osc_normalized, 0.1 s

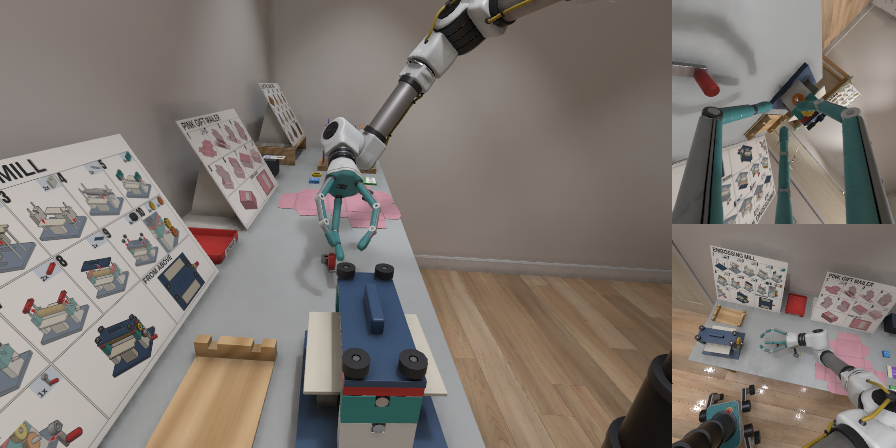R 412 -376 95, 27 81 -52, -4 54 84, 42, tips 0 -28 200, 24 14 199, -24 13 199. Base. Camera 633 127 364, -34 -86 -38, -93 35 5

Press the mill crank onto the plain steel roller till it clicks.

[-0.003, -0.035, 0.000, -0.116, -0.105, 0.111, 0.52, 0.000, 0.000, 0.000, 0.000, 0.000, 0.000, 0.000, 0.000, 0.000, 0.000, 0.000, 0.000]
